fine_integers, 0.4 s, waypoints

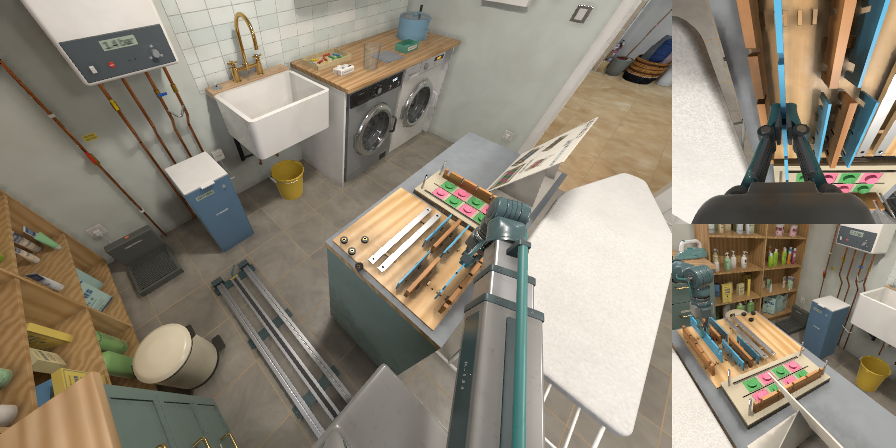R 561 222 941, 0 0 -100, 0 100 0, 4. Base. Camera 6 225 1613, 42 45 -79, 73 -68 0
56057,22246,94130,5,31411,-1,430,0,0,0

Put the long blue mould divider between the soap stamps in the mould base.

57166,22704,97655,826,31358,87,0,0,-3,0
